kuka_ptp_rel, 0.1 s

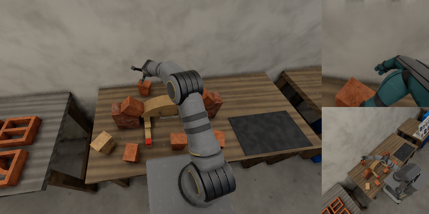R joints -10 51 8 72 -43 20 81, 677 152 160, 16 33 -93, 90 -44 0, 80, tips 13 -7 104, 18 86 105, 4 86 106. Torso joints 571. Base. Head -8 55. Camera 12 149 773, 57 -8 -82, -14 -99 0

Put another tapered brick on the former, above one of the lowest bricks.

GRIP(80.0)
